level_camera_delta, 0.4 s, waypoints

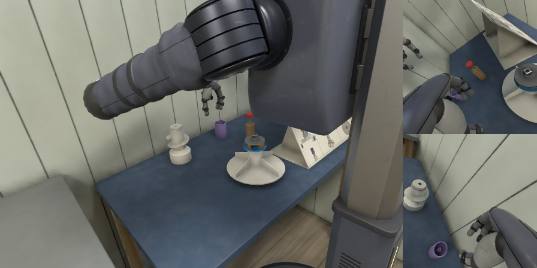R 67 264 1122, 0 100 0, -97 0 25, 16, tips 15 25 124, 15 70 125, 6 43 74, -10 40 66, -22 39 60. L 8 339 887, 0 100 0, -67 0 -74, 54, tips 15 -12 125, 24 -81 126, 6 -81 125, -10 -41 66, -21 -40 58. Base. Camera 587, -5 44 90, 99 11 0

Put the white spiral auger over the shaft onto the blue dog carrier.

R500500500500500500501t500500500i500500500m500500500r500500499l500500500 L411502542500511500508t500505500i500497500m500497500r500501500l500501501 B500500500
